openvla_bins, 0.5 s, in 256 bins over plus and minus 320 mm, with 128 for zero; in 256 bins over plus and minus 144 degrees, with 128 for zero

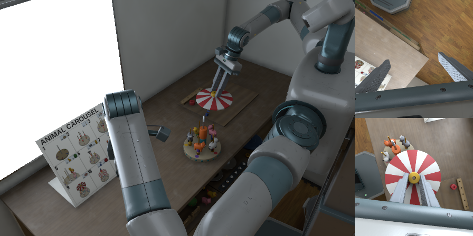R 170 -115 1431, -31 82 48, -46 -57 68, 29. L -112 180 829, 1 77 63, 6 63 -77, 128. Base. Camera 1818, -1 -77 -63

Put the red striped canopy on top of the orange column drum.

110 146 95 128 128 128 40 128 128 128 128 128 128 255 128 128 128
